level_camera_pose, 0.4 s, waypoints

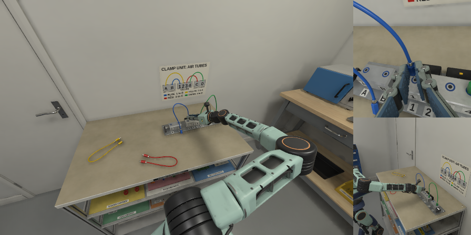R 98 584 735, -60 49 63, 72 -2 70, 12. Base. Head -40 39. Camera 1552, 0 63 78, 100 0 0
R525646434440549563572498570012 B500500500 E500500

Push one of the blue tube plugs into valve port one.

R524649433440547565572496570000
